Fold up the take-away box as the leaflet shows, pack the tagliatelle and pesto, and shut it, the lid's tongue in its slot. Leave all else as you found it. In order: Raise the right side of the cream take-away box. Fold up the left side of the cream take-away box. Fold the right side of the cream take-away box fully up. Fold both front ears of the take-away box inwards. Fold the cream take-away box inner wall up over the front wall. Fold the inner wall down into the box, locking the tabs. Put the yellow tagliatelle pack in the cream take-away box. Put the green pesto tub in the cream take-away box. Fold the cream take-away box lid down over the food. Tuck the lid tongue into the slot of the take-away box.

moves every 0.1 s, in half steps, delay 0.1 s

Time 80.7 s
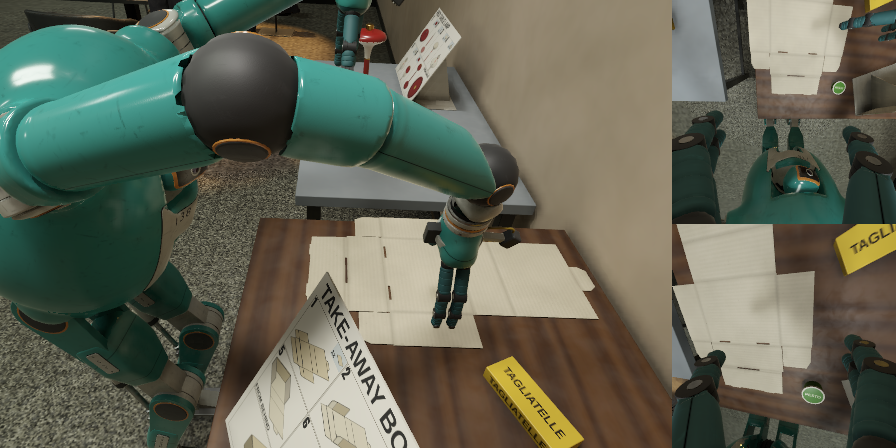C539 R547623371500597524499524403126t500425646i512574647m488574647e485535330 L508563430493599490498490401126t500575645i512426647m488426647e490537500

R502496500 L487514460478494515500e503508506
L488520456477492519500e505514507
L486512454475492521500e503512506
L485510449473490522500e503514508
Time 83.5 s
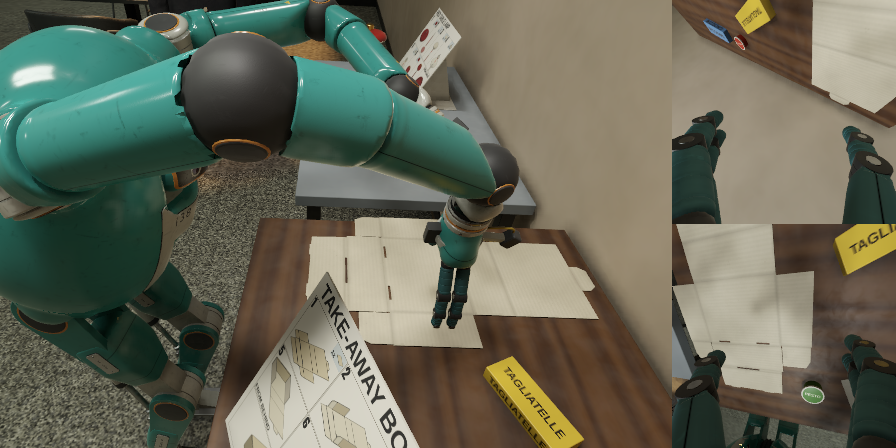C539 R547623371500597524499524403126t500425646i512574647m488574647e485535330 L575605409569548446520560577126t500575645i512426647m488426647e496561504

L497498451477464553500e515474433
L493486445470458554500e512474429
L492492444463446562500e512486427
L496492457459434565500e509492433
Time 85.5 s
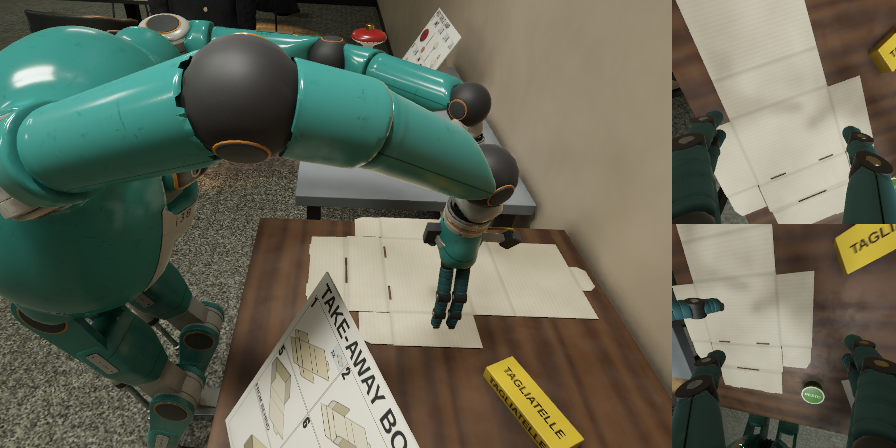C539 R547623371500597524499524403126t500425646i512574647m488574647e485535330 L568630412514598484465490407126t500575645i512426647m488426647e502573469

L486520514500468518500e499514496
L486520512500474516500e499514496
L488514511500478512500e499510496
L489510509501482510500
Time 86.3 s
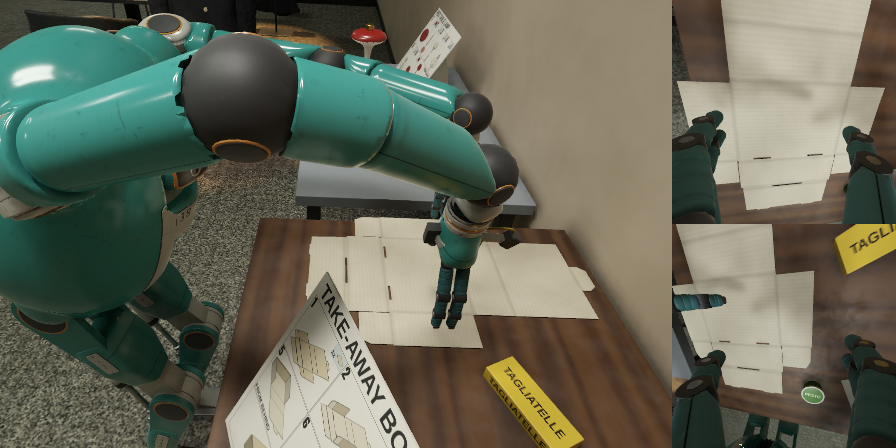C539 R547623371500597524499524403126t500425646i512574647m488574647e485535330 L563636417500599486499486401126t500575645i512426647m488426647e502577468

hold
hold
R500504500t500507500i500493500m500493500 L502508502t500492500i500508500m500508500
R500510500t500512500i500488500m500488500 L504516503t500488500i500512500m500512500
R502512500t500511500i500489500m500489500e503516490 L504524503500500502500t500489500i500511500m500511500
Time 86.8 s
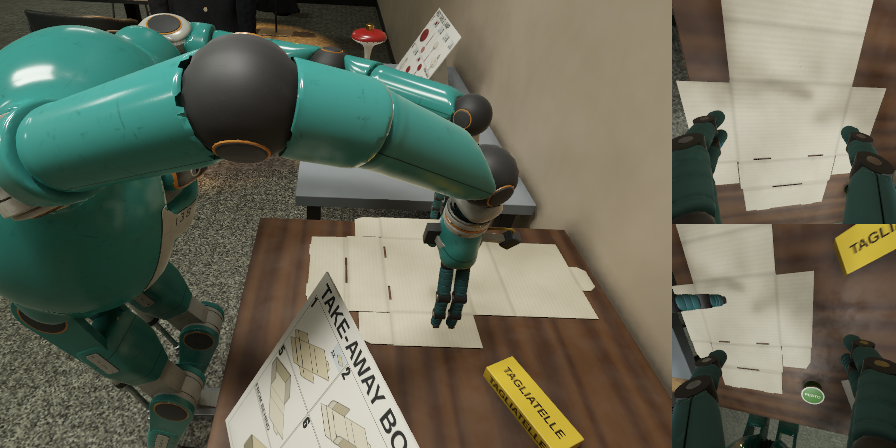C539 R547623371500597524499524403124t500429646i512570647m488570647e485535330 L563637417500599486499486401124t500571646i512430647m488430647e501578468

R502512500t500509499i500490499m500490499e506518489 L506526503t500491499i500511499m500511499
R500512498t500507500i500489500m500489500e505516491 L504528503t500493500i500511500m500511500
R502508500t500506500i500489500m500489500e503510494 L502524500t500494500i500511500m500511500
R498518500t500506500i500488500m500488500e505516493 L498538502t500494500i500512500m500512500
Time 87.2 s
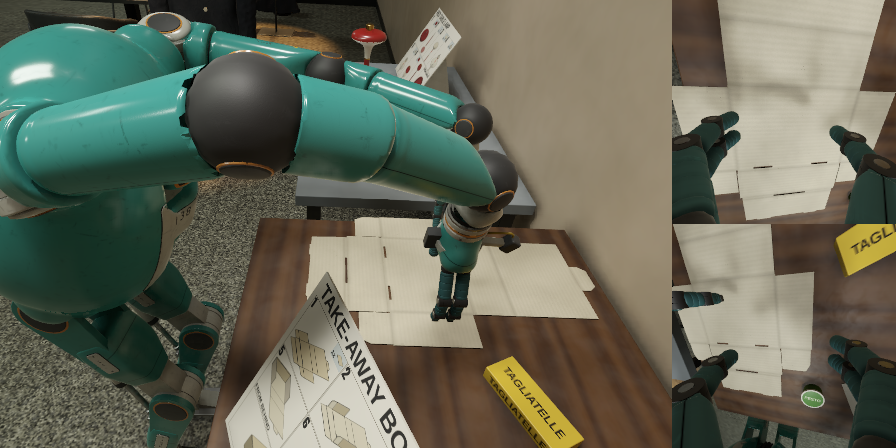C539 R548626371500597524499524403098t500441646i512556647m488556647e485537328 L564642418500599486499486401097t500559646i512445647m488445647e501579465

R502508502t500506500i500489498m500489498e501510492 L504526501t500493500i500512498m500512498
R502508502t500507500i500489494m500489494 L504526501500498500500t500493499i500512493m500512493
R500512502500498500500t500508500i500488488m500488488 L500532500t500492500i500512487m500512487
R500510500t500509499i500487486m500487486 L500534498t500491498i500512486m500512486
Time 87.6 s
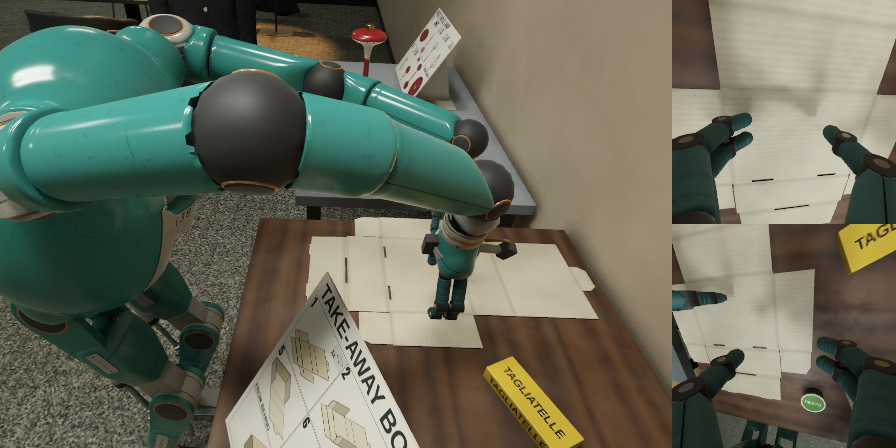C539 R548628371500597524499524403077t500448646i512541643m488541643e486540327 L564649418499599486500486401074t500551645i512460643m488460643e500584464

R500512500t500509495i500489489m500489489 L498536498t500491495i500511490m500511490
R500512500t500509491i500489494m500489494 L500534500t500491491i500511495m500511495
R502510500t500509488i500490498m500490498 L500530500t500490488i500510498m500510498
R502510500t500512488i500488500m500488500 L500528500t500488489i500511500m500511500
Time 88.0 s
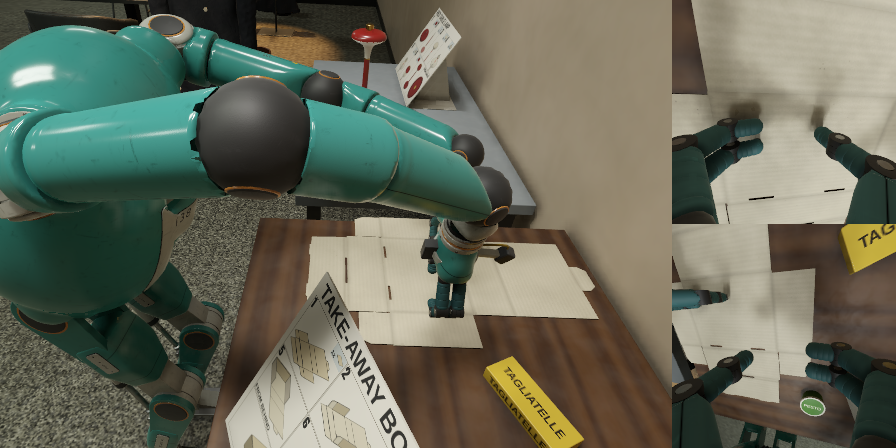C539 R548631371500597524499524403051t500460640i512527631m488527631e487542327 L564657417499599486499486401049t500540639i512473631m488473631e499587461

R502510502t500510492i500495500m500495500 L500524500t500490492i500505500m500505500
R502510502t500509496i500495500m500495500 L498516500t500492496i500504501m500504501
R502512500t500506499 L494514501t500494499i500502501m500502501
R502512498t500506500 L485514508t500495500
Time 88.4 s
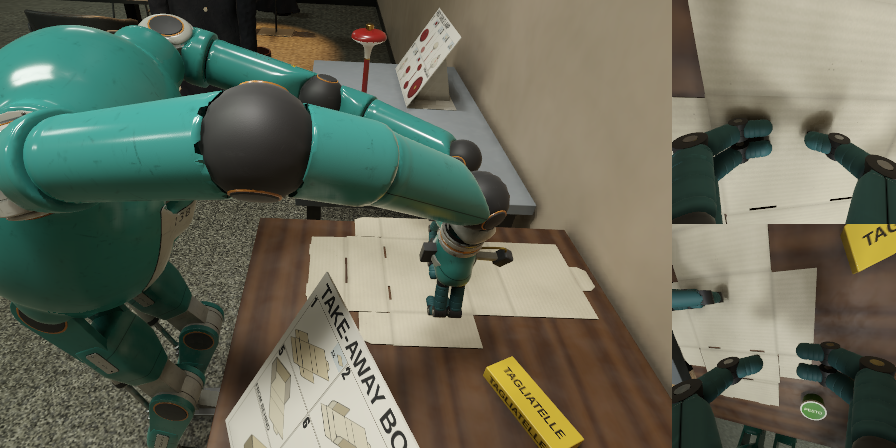C539 R548632372500597524500524403032t500471630i512520631m488520631e488543328 L564659418500599486500486401030t500529629i512481629m488481629e499589459

R502510498t500508500 L474512515t500493501
R502510500 L465510521t500494500m500499502
R502510502t500505500 L458508525t500494500
R502510502t500501499i500498500m500498500 L454508524t500498498i500500501m500500501e498506576
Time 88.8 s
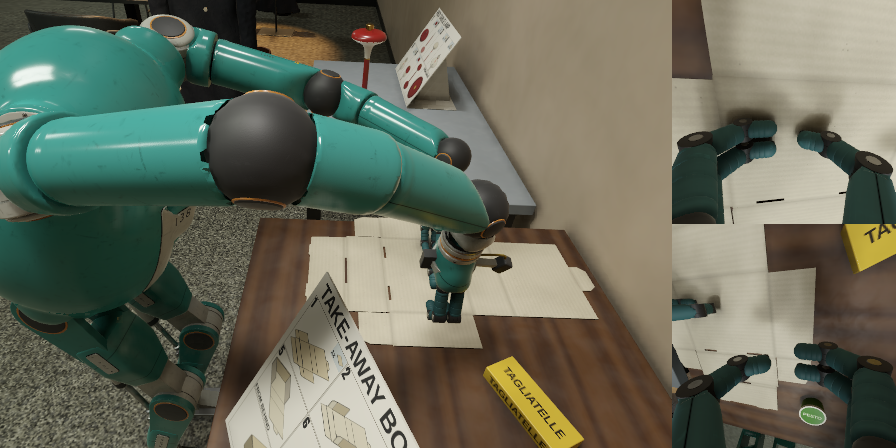C539 R548636371500597524499524403021t500479630i512518631m488518631e488545328 L559659421500599486499486401018t500521630i512485628m488486628e500590471

R502510500t500503497i500495498m500495498 L455508520t500495497i500502501m500502501e495502564
Rt500501499i500499499m500499499 L464508513t500499500i500497503m500496503
R500502500i500501500m500501500 L471508506i500495504
Rt500500501 L479508503i500493504m500493504
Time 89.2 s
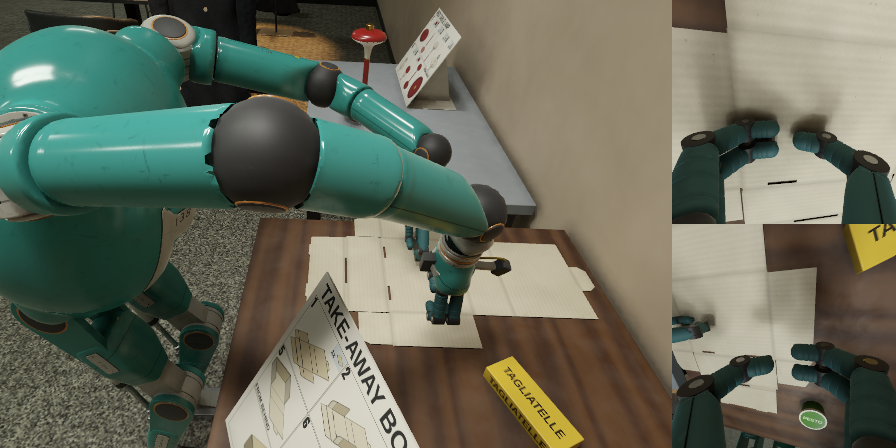C539 R548637371500597524499524403016t500482628i512515629m488515629e489546328 L551659424500599486499486401013t500517628i512487628m488487628e499591484

Rt500500501 L487510504i500493504m500493504
Li500493504m500493504
L494510503i500493504
Li500492505m500493505
Lm500493505
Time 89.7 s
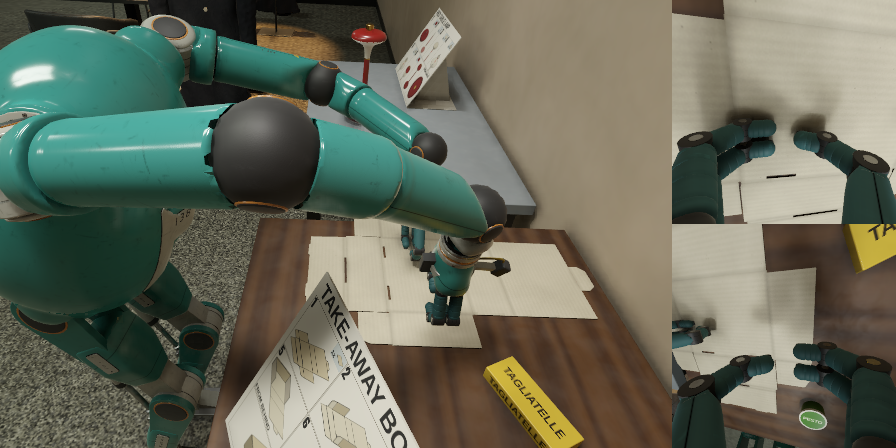C539 R548637371500597524499524403018t500481629i512517630m488517630e489546328 L549659424500599486499486401017t500518629i512484629m488484629e499591486

R502504498
R504526486 L498514502i500493504
R506550475 L500516500i500493504
R505560466 Li500493504m500494504
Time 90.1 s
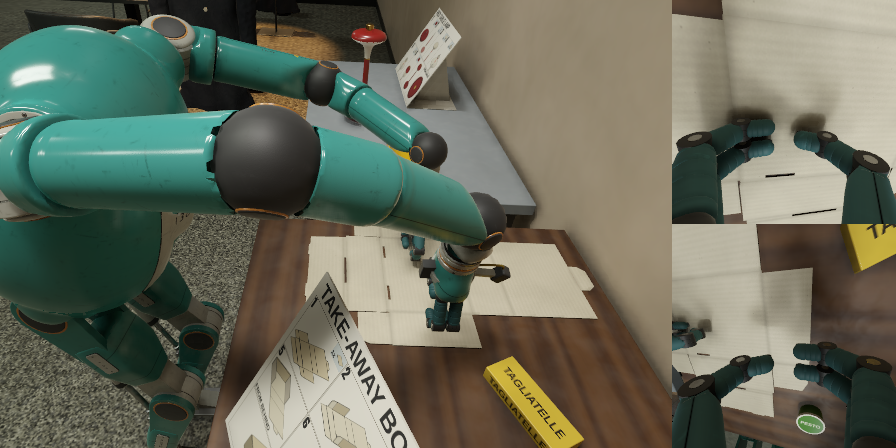C539 R549641369500597524499524403018t500481629i512517630m488517630e489547328 L549658424500599486499486401018t500518630i512483630m488483630e499591486

R504560468 L500516502
R503558480
R501556494e507530505
R500544500e507522509
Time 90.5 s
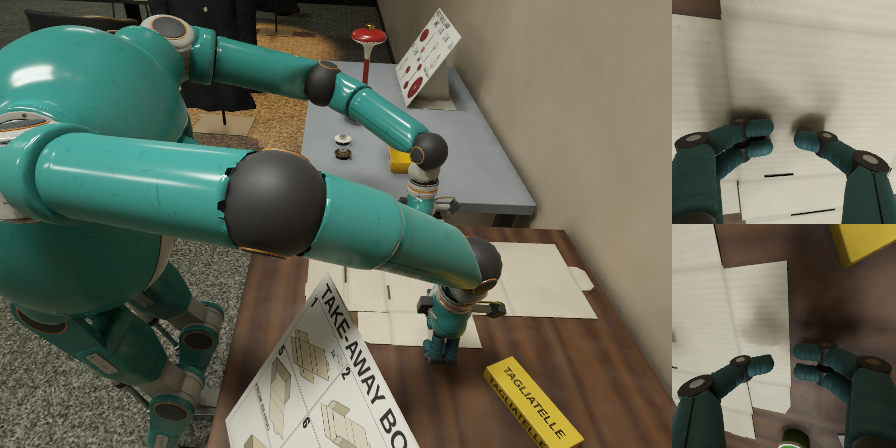C539 R549654364500597524499524403018t500481629i512517630m488517630e490556326 L549658423500599486499486401019t500518630i512482631m488482631e499591485

R500530502e505516505
R503514505e502508502 Lm500496504
R501508506e501504504
R502504512502500500500e501500506 Li500495504
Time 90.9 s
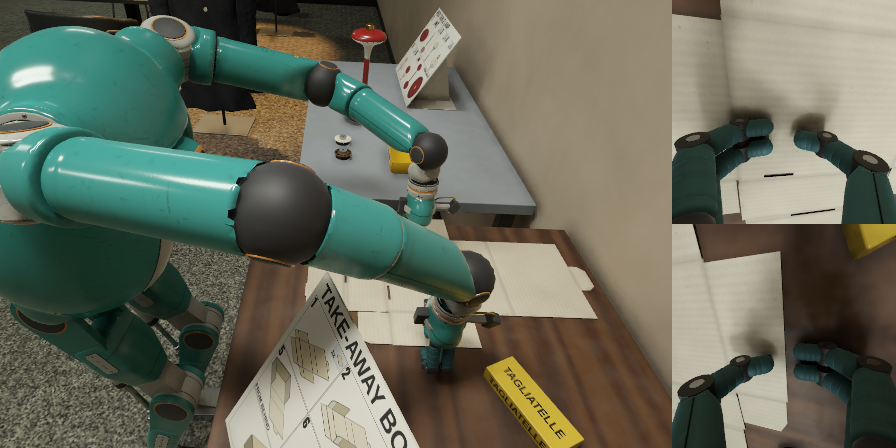C539 R549659364500597524499524403018t500481629i512517630m488517630e492560327 L549658423500599486499486401019t500518630i512482631m488482631e499591485

R502504516m500500501 Lm500497503
R502504516i500500501 Li500496503
R504504517m500500501
R502504512i500500501 Lm500497503
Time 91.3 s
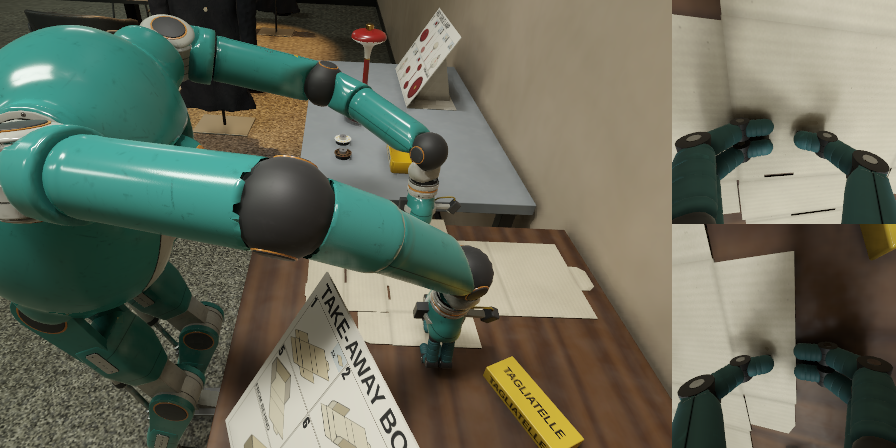C539 R549659367500597524499524403019t500481629i512518630m488518630e492560329 L549658423500599486499486401019t500518630i512482631m488482631e499591485

Li500496503
Lm500498503
hold
Ri500498500
R503502510m500498500 Li500496503m500498503
R502498512i500497500m500497500
R502492512504498501500m500497500
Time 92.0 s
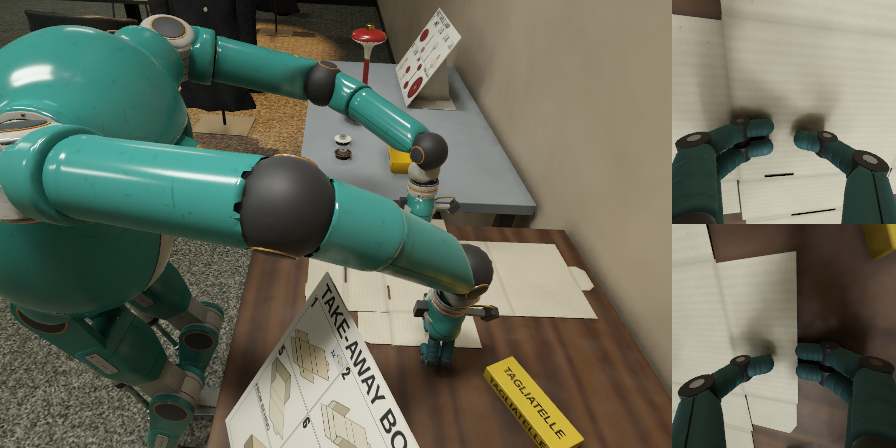C539 R549658367500597524499524403021t500481629i512519631m488519631e492560329 L549658424500599486499486401019t500518630i512482631m488482631e499591485

R502486514508498499500 Li500497503m500498503
R502480514512500500500i500495498m500495498
R502476514514500500500i500493498m500493498
R502476516514500500500i500493497 Lm500499502
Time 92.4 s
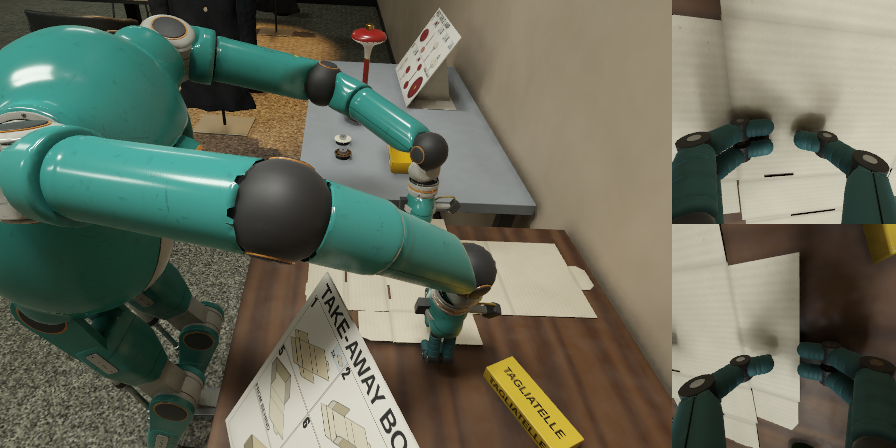C539 R549655368501596529499529404022t500481629i512521633m488521632e492559327 L550658424500599487500487401019t500518630i512482631m488482631e499591485

R502478518516500500500i500492497m500492497
R500478518516498500500i500491496 Li500497502
R500476518516498500500m500491496 Li500498502
R499476522514500500500i500491496m500491496
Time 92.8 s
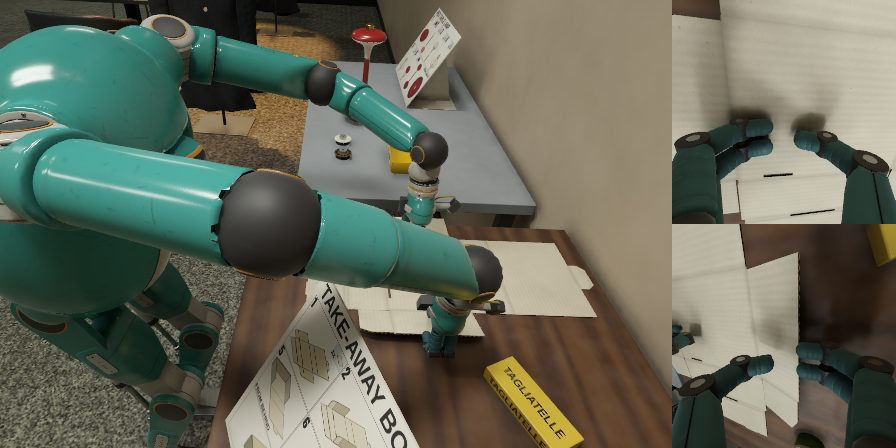C539 R549651369501592539500539408021t500481629i512519631m488519632e490559323 L550658424500599487500487401019t500518630i512481631m488482631e499591486

R499480524512500502500 Lm500500502
R498482526512498502500 Li500499502
R500484526512498502500
R500486528i500498500m500498500 Lm500500502
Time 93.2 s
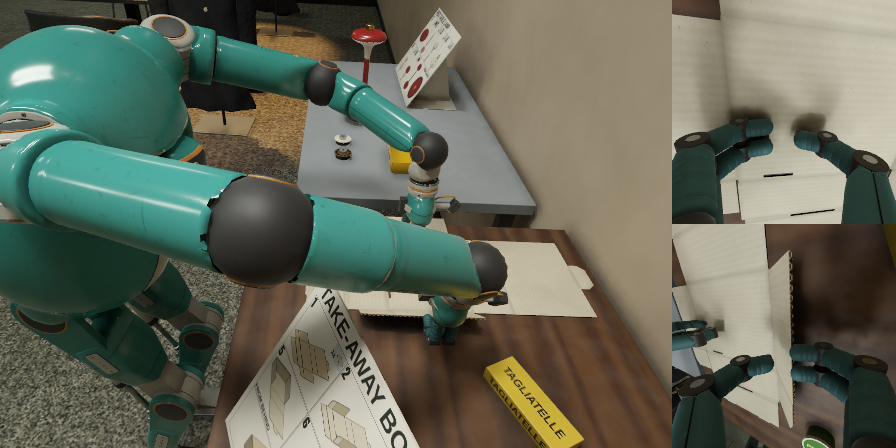C539 R549646373501589546500546411014t500481629i512513628m488513628e488559320 L550658424500599487500487401019t500518630i512482631m488482631e499591485

R503486523504500501500i500503502m500503502 Li500499502m500500502
R503484525i500505502m500505502
R502486531i500505502m500505502
R503490537i500504501
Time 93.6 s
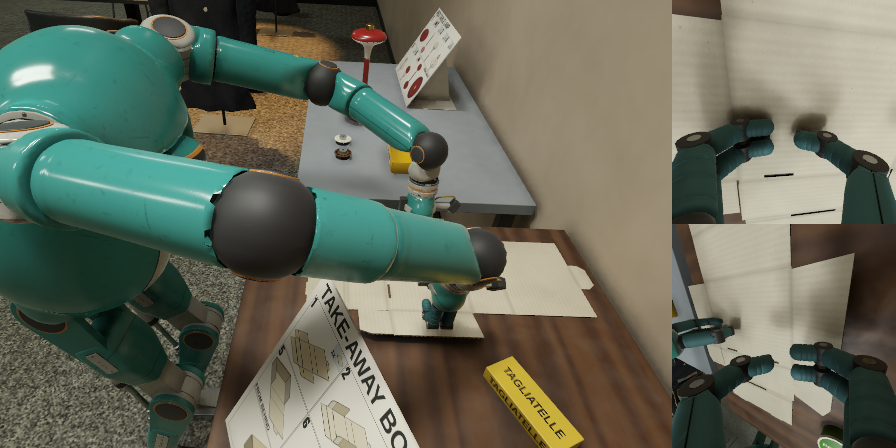C539 R549642379500587549500549413016t500482629i512514629m488515630e489559321 L550658424500599487500487401018t500518630i512482631m488483631e499591486

R502496541i500502501m500502501e511490526 Li500499502
R502504545
R503512549 Lm500500502
R506514547
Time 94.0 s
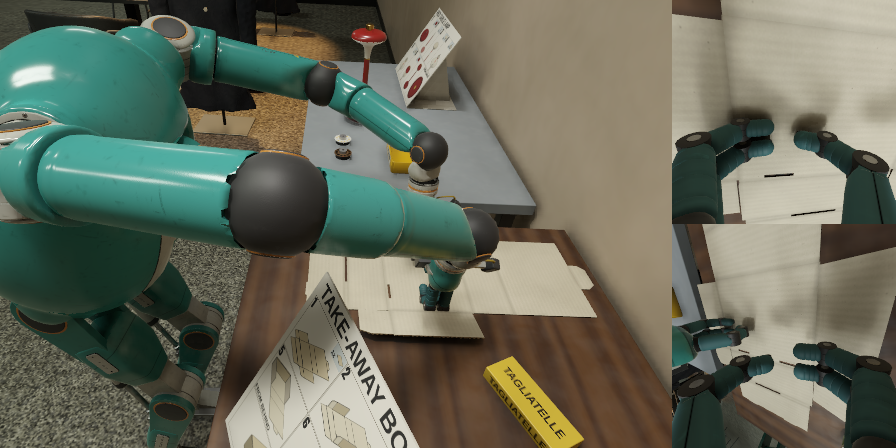C539 R549642388500587549500549413018t500481629i512517630m488517631e491557326 L550658424500599487500487401018t500518630i512483631m488483631e499591486

R505514537
R503496510
R502474484 L499514496
R500460470 L497504495
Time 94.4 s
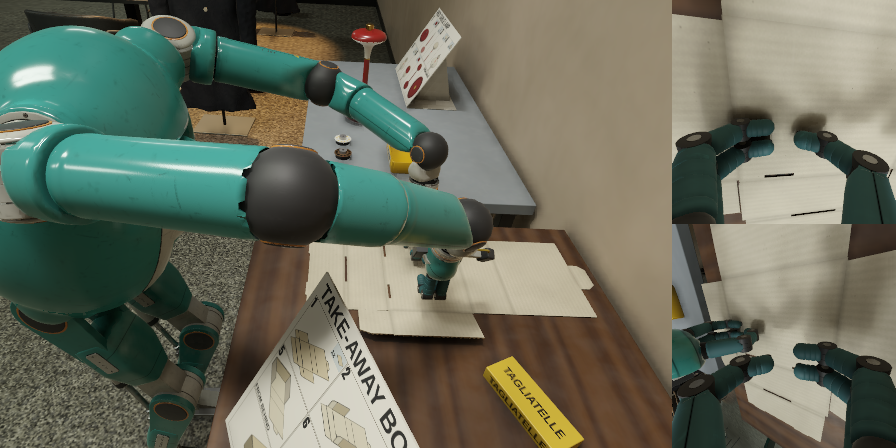C539 R550642394500587549500549413019t500481629i512517631m488517631e493558331 L550658424500599487500487401018t500518630i512483631m488483631e499591486

R497464475498500500500 L498492498
R499482508486500500500 L501480520494500499500
R500504540474500500500 L504468545492500499500i500501500m500500499
R501518549474500500500 L502478561492500501500i500501498
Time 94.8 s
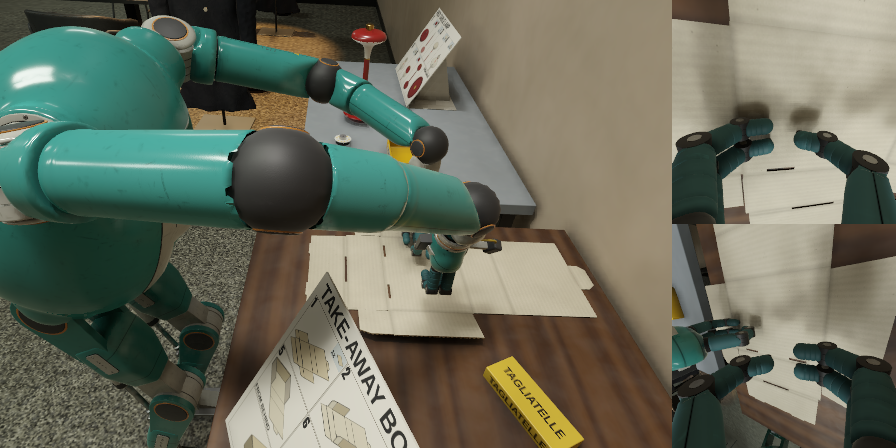C539 R550636392500590543500543410019t500481629i512517631m488517631e491552330 L550655427500599484500484401019t500518630i512481633m488483633e499590488

R501528536476500501500e514490573 L499490564492500501500m500500498
R499538522478500501500e513500568 L501496569494500501500e481494562
R500544518478500499500 L502496577494500501500
R500548516478500499500 L502496585494500501500
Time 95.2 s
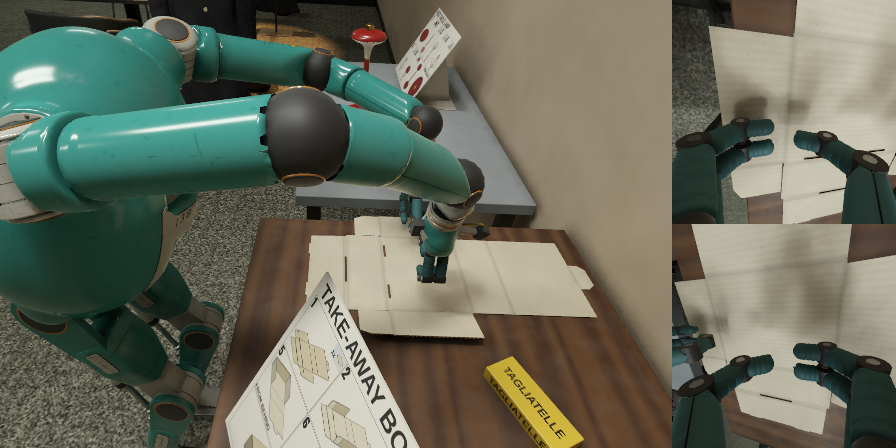C539 R550643399500597526500526403019t500481629i512517631m488517631e495550346 L550652441500598479499479402018t500518630i512483631m488483631e496589502

R498554514480500501500 L498504585494500501500
R499534506488500500500 L499500552
L500500518
R500502498
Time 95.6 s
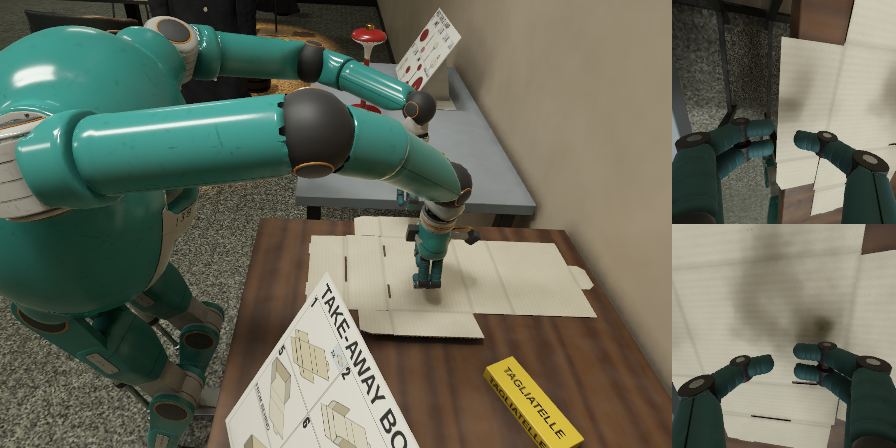C539 R550651401500599514500514401019t500481629i512517631m488517631e497555356 L550652455500597475500475403018t500518630i512482631m488483631e490588513

hold
hold
hold
L500502500
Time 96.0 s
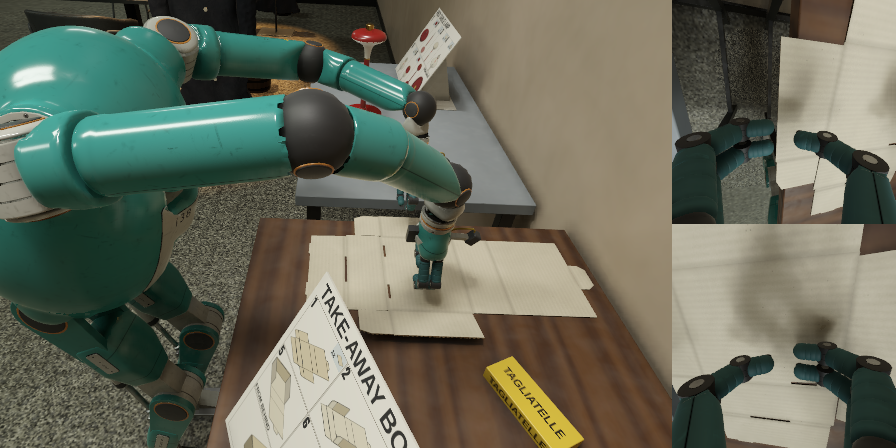C539 R550651401500599514500514401019t500481629i512517631m488517631e497555356 L550652455500597476500476403018t500518630i512482631m488483631e490588513

R500502500
hold
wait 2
R498524502498502500500 L499510496490502501500t500507500i500494500m500493500
R497544504 L499520492480502499500
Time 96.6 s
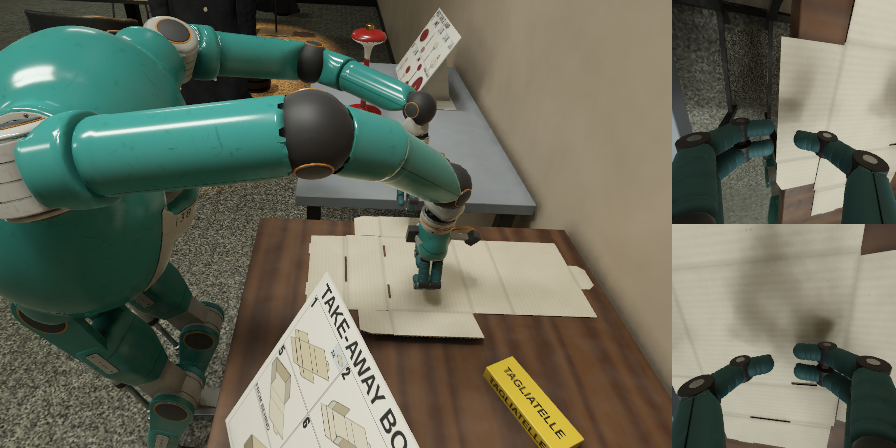C539 R550652401500599514500514401019t500481629i512517631m488517631e497555356 L550652455500597475499475403019t500518630i512482631m488483631e490588513

R497548504e506538499 L501528496476500499500
R500534500e503532494 L502528498474500500500
R498520498 L501526496478500501500
Ri500502502 L501520492484500500500
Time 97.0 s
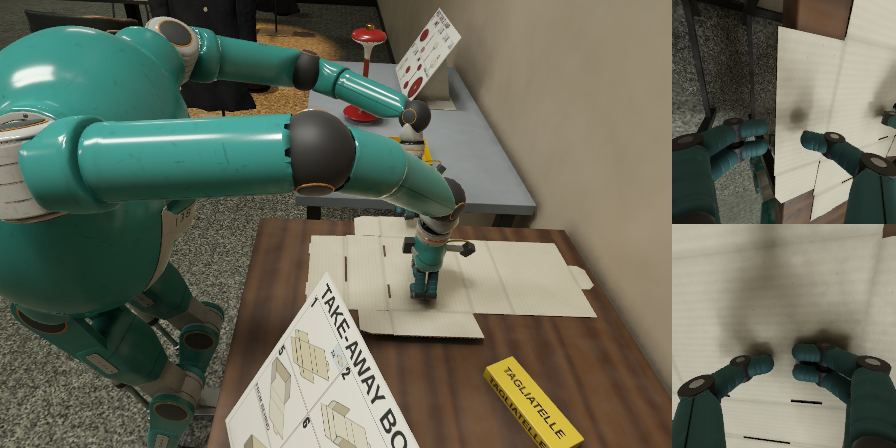C539 R549659401501599513499513401017t500481629i512515629m488515629e498561357 L550658453499591458499458409031t500525629i512477631m488476631e487594516

Rm500503503 L498518486490500501500
Ri500504503 L501506480494500499500
Ri500504504m500504504 L501500478496500499500
Ri500505504 L501496480
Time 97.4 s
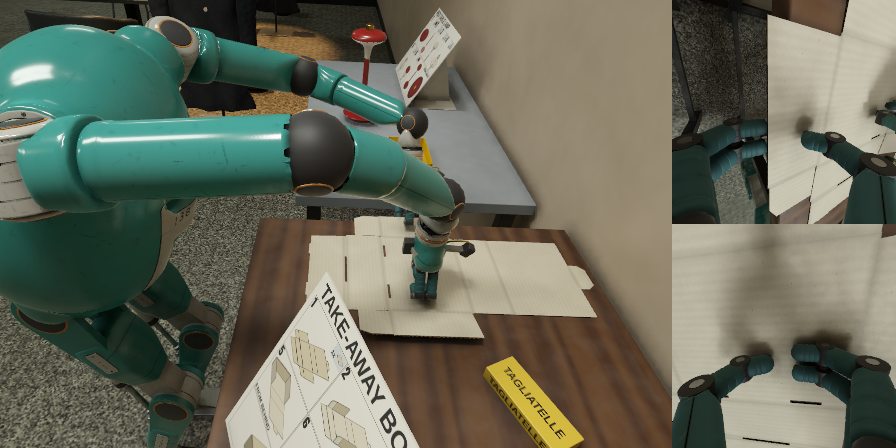C539 R549659401501599513499513401016t500481629i512515628m488515628e497561357 L550660450500588452498452412032t500525630i512476631m488476631e486598515

Ri500505505m500505505 L502486484
Ri500506505m500506505 L501476490t500498500
Ri500506505m500506506 L503468492i500502500m500502500
Ri500506505 L503464492i500501500m500501500
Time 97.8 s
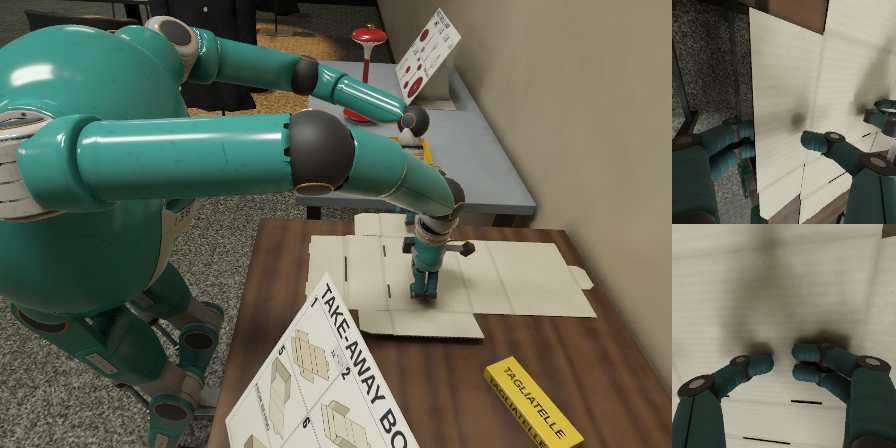C539 R549659401501599513499513401017t500481629i512516629m488516629e497561357 L549657447500587451499451413032t500525630i512475631m488475631e487597514

Ri500506505m500506506 L504462488t500497499i500503499m500503499
Ri500506505 L502462484t500495498i500505498m500505498
Rm500507505 L501462478t500493497i500507497m500507497e511476495
Ri500507505m500507505 L500464470t500496498i500506497m500505497
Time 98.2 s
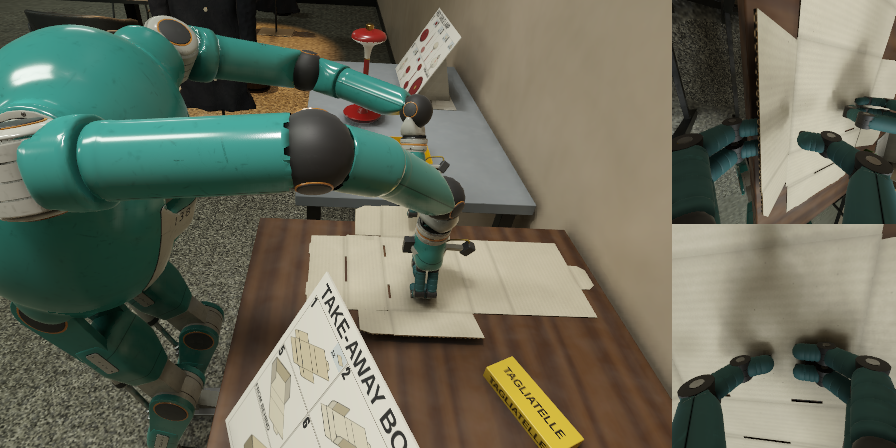C539 R549659401501599513499513401018t500481629i512516630m488516630e497561357 L549649444500587451499451413027t500521628i512476631m488476631e488594514

L501468462t500497498i500505497m500505497
Rm500507506 L502474456t500498499i500505497m500504498
L501482448t500497500i500505498m500505499
Ri500507505 L500494441t500497500i500505498m500505499
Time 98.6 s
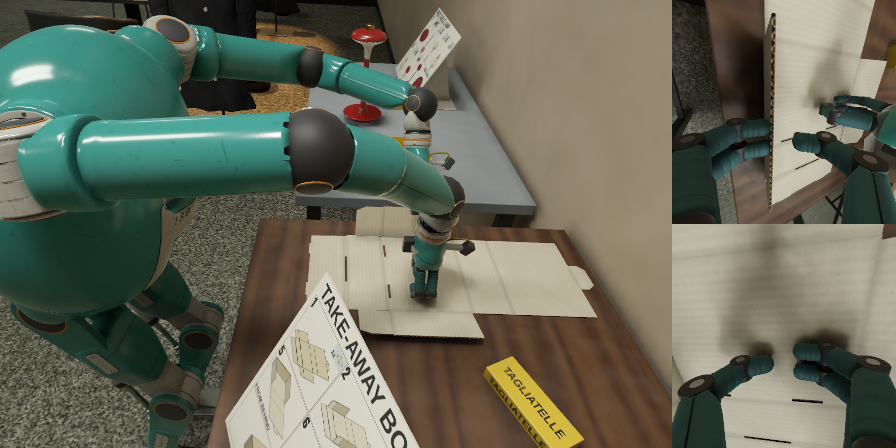C539 R549659402501599513499513401018t500481629i512517631m488517630e497561357 L549643436500587451499451413020t500516626i512479629m488479629e491591511

Rm500507505 L501508437t500497500i500505499
L502514444t500500501i500503500m500503500
Ri500507504 L504498474t500502502i500501501m500501501
L505476507t500501501i500501501
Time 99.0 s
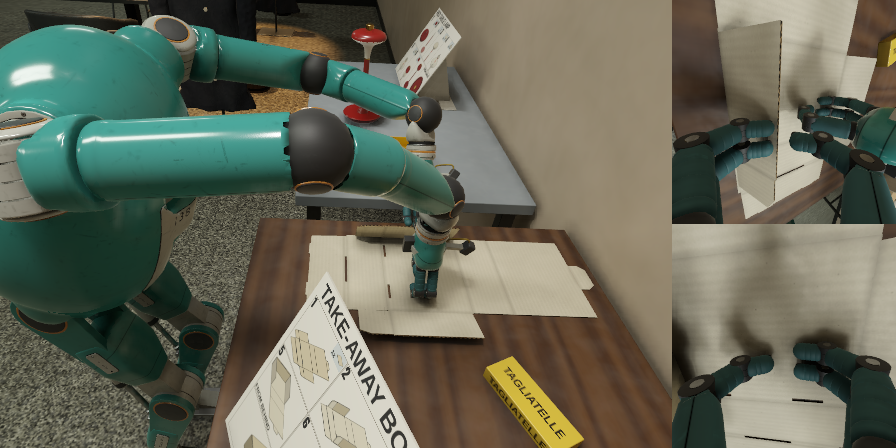C539 R549658402501599513499513401018t500481629i512517631m488517631e497561357 L549643424499587451499451413014t500514627i512483629m488483629e494592503

R499510496 L505462525t500504502i500500502m500500502
R497494492m500508505 L503466523502500500500
R496466471506500501500 L501484492514500502500
R497442449510502499500m500505502 L500502460526500502500e526470443
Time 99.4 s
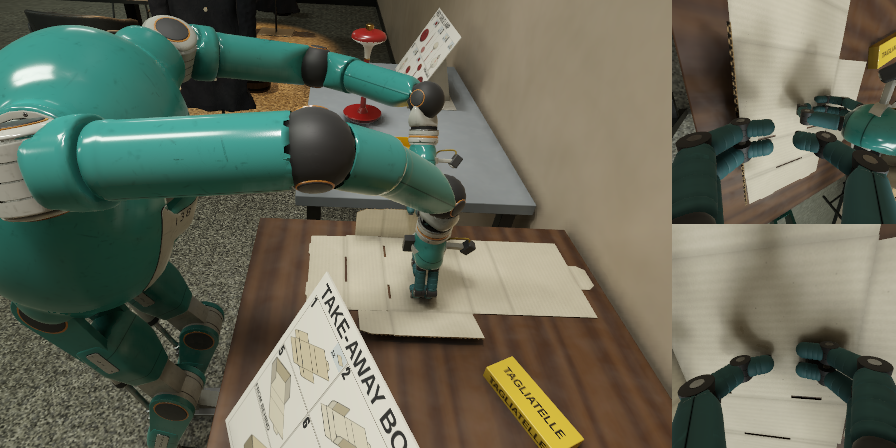C539 R549657401500599513499513401023t500481629i512521634m488521634e497560357 L550636428500588453499453412018t500518629i512483631m488482631e494588506

R499442435512500500500i500497497m500497497 L498516453528500500500
R496462429510500501500t500496500i500498496m500498496 L496526467524500499500
R495484421508500501500m500498496 L497536477522500499500
R496500415508500501500t500495500i500502498m500501498 L498542482522500499500
